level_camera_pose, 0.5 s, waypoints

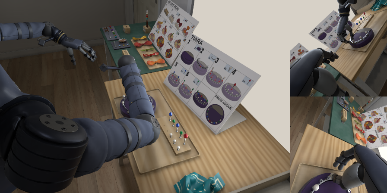R -71 657 824, 5 100 0, 2 0 100, 14, tips 14 33 124, 24 62 125, 7 62 125, -10 40 66, -21 39 59. L -314 593 950, 34 94 -8, -91 35 22, 96, tips 15 12 123, 21 -106 124, 4 -106 125, -13 -107 122, -28 -104 102. Base. Camera 738, 0 66 75, 100 -1 0
R482664456505600500502500600014t500500500i500500500m500500500r500500500l500500500 L422648488534594492409535522096t500500500i500500500m500500500r500500500l500500500 B500500500

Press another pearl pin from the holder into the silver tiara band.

R483667456505600499502501600017t501496501m500499500
